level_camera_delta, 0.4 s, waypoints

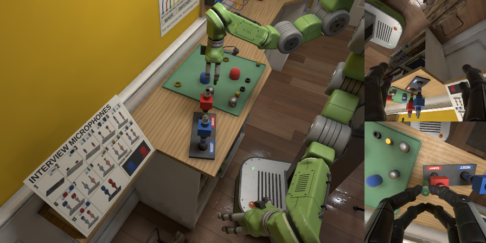R 125 691 845, 1 100 1, -11 1 -99, 8, tips 19 -11 146, 18 13 146, -18 5 145, -18 -5 145. L 193 765 295, -18 87 47, -94 0 -35, 126, tips 18 74 147, 18 -74 147, -18 -74 147, -18 74 147. Base. Camera 946, 0 76 65, 100 0 0

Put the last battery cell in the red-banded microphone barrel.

R469487465499500501492t500515493i500477489m500481490r500519490 L500500500 B500500500
